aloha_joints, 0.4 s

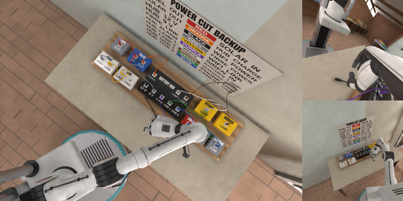R joints 9 58 55 -103 -138 83, 616 -9 97, -14 12 -98, -75 64 18, 7, tips 24 46 155, 25 88 157, 9 61 105, -14 57 94, -30 55 84. Torso joints 487. Base. Camera 592 -3 1277, 7 13 -99, 86 -51 0
[0.153, 1.008, 0.967, -1.798, -2.417, 1.455, 0.05, 0.024, 0.046, 0.155, 0.025, 0.088, 0.157, 0.009, 0.061, 0.105, -0.014, 0.057, 0.094, -0.030, 0.055, 0.084, 0.487, 0.000, 0.000, 0.000]

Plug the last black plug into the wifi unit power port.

[0.084, 1.149, 0.796, -1.933, -2.502, 1.614, 0.05, 0.024, 0.046, 0.155, 0.025, 0.087, 0.157, 0.009, 0.062, 0.106, -0.014, 0.057, 0.094, -0.030, 0.055, 0.084, 0.487, 0.000, 0.000, 0.000]
